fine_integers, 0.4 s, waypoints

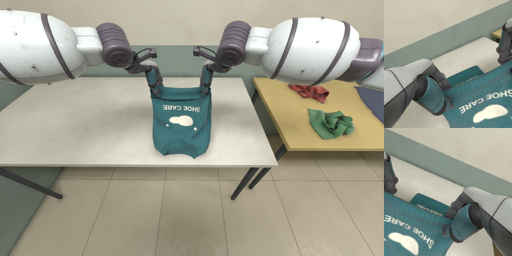R 727 -51 1082, -6 21 -98, 100 -1 -6, 4, tips 23 44 153, 30 69 154, 6 68 154. L 726 146 1079, -5 -21 -98, -100 1 5, 7, tips 22 -42 153, 30 -70 153, 6 -70 153. Base. Head 0 49. Camera 190 0 1450, 66 0 -75, 0 -100 0
72716,-5095,108196,-21065,-20629,-1546,392,2251,4416,15280,2989,6859,15416,634,6837,15393,72581,14586,107941,20807,-20952,1635,710,2156,-4245,15285,2994,-6972,15339,586,-7017,15340,0,0,0,7,8515

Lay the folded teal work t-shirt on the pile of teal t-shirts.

82986,-5460,97144,-19438,-18256,2377,0,2357,6082,14719,2977,5852,15030,654,6388,15205,82280,14361,96899,19149,-18570,-2372,0,2274,-5902,14768,2933,-6125,15076,603,-6655,15190,-10,-1,0,-14,8510
